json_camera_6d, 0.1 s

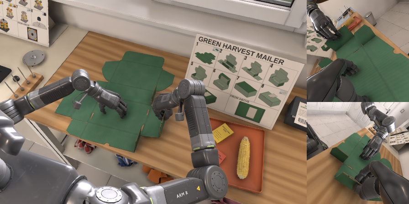R 40 63 1018, 8 58 81, -96 -18 22, 0, tips 15 38 124, 21 50 125, 2 50 124, -12 50 122, -28 49 109. L -180 53 1121, 4 56 83, -97 -18 17, 69, tips 15 -5 124, 21 -89 126, 4 -89 125, -12 -90 122, -28 -91 108. Base. Camera 1728, -3 -56 -83
{"right": {"position": [0.040, 0.063, 1.018], "rotation": [-0.271, 0.798, -0.538, -0.959, -0.177, 0.221], "gripper": 0.000, "thumb": [0.015, 0.038, 0.124], "index": [0.021, 0.050, 0.125], "middle": [0.002, 0.050, 0.124], "ring": [-0.012, 0.050, 0.122], "little": [-0.028, 0.049, 0.109]}, "left": {"position": [-0.180, 0.053, 1.121], "rotation": [-0.249, 0.811, -0.530, -0.968, -0.185, 0.172], "gripper": 0.069, "thumb": [0.015, -0.005, 0.124], "index": [0.021, -0.089, 0.126], "middle": [0.004, -0.089, 0.125], "ring": [-0.012, -0.090, 0.122], "little": [-0.028, -0.091, 0.108]}, "base": [0.000, 0.000, 0.000]}

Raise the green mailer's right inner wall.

{"right": {"position": [0.021, 0.046, 1.007], "rotation": [-0.281, 0.798, -0.533, -0.929, -0.087, 0.359], "gripper": 0.000, "thumb": [0.021, 0.078, 0.101], "index": [0.019, 0.030, 0.115], "middle": [0.005, 0.040, 0.119], "ring": [-0.011, 0.044, 0.119], "little": [-0.027, 0.048, 0.108]}, "left": {"position": [-0.184, 0.061, 1.133], "rotation": [-0.248, 0.805, -0.539, -0.968, -0.190, 0.161], "gripper": 0.071, "thumb": [0.015, -0.004, 0.125], "index": [0.022, -0.090, 0.125], "middle": [0.003, -0.089, 0.126], "ring": [-0.012, -0.090, 0.122], "little": [-0.028, -0.091, 0.109]}, "base": [0.000, 0.000, 0.000]}
